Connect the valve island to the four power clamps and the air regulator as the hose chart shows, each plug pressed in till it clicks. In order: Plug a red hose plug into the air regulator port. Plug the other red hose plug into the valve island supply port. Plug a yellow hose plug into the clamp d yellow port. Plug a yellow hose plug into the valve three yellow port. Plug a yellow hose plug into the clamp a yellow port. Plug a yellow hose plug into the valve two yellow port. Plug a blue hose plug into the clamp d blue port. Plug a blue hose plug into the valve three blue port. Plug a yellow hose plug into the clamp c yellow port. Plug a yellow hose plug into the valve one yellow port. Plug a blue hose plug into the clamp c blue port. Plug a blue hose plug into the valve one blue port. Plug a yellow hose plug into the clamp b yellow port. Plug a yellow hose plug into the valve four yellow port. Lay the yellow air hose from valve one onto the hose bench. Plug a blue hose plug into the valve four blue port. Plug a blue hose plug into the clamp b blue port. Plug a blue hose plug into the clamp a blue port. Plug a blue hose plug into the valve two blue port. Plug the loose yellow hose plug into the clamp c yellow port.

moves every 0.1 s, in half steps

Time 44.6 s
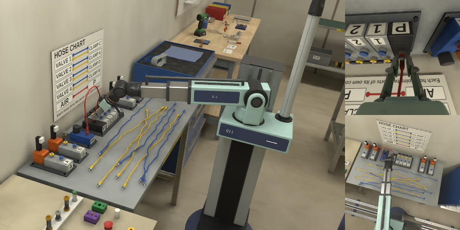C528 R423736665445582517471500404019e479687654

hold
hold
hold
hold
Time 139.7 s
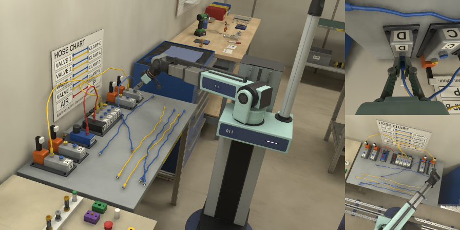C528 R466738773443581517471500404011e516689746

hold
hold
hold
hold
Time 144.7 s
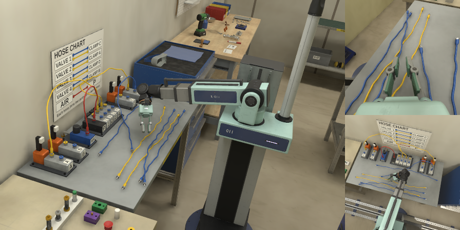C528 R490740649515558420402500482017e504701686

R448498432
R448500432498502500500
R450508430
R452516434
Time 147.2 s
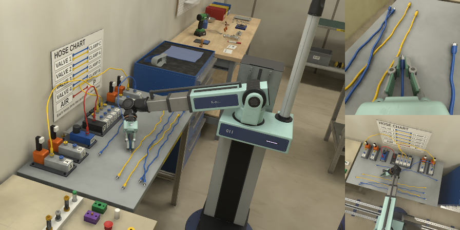C528 R474754628513557419401500484011e490714670

R500482506502500500500
R499452516506496502500
R495420524512492502500
R489386532520486503500
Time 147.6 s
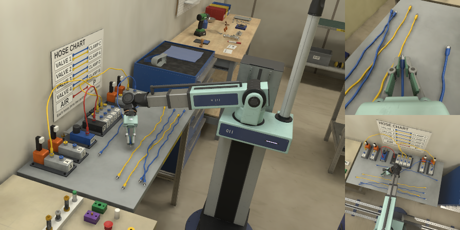C528 R473746631515561422402500481011e489707671

R487364534526482505500
R483350533532478509500
R481346531538476511500
R477348533545474515500
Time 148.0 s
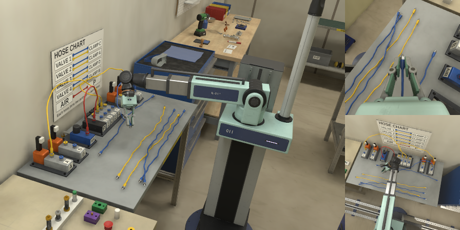C528 R470721637520576438405500470011e484681669

R473352535547472516500
R471360541547470520500
R469370545547468520500
R466382553545466523500
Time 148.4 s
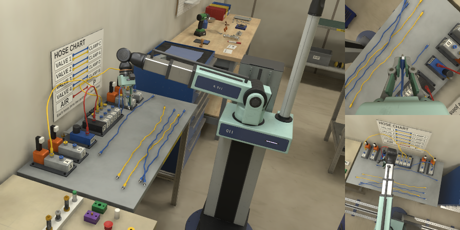C528 R466698644519591463411500454011e480653663

R462392559545466525500
R458402567543464527500
R456412573541464529500
R453422580537462531500
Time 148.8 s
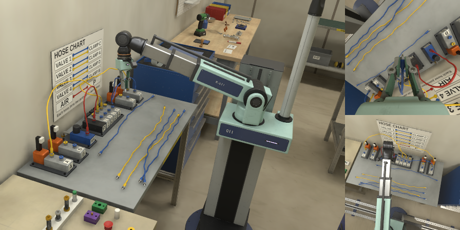C528 R459682655509599489423500437011e478634659

R449430588535462533500
R443440596533462533500
R435448602533462535500
R429460604531462537500
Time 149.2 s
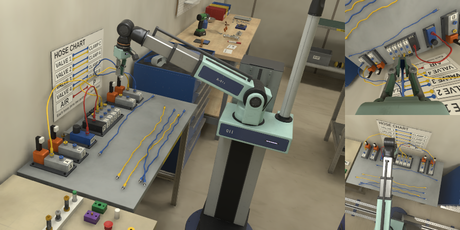C528 R449672671490599508438500421011e478625663

R423472605529462539500
R420490607527464543500
R420512607523464543500
R433550600521466543500
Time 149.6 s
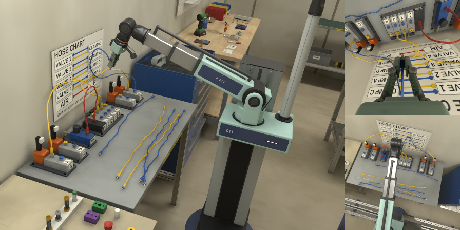C528 R436671688465592517456500410011e479625672

R453586586517470541500
R492620558513476536500
R525638529509484526500
R550648504505490516500
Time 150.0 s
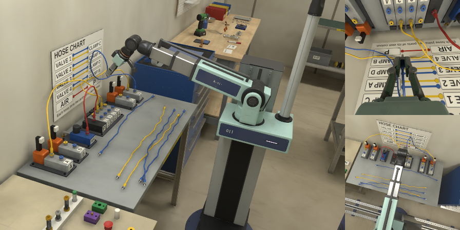C528 R435690698446582518469500405011e487644681

R560652492502494510500
R554654488
R540652489
R516640495
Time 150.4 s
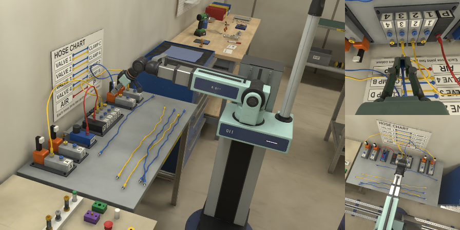C528 R443715696443580517471500404011e498667680

R494624500500500500500
R478594507
R472566509
R476536507
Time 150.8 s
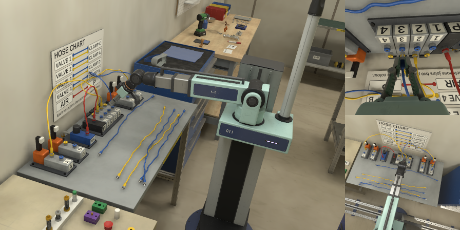C528 R439731697443580517471500404011e496682680

R484518505
hold
hold
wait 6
R500502500
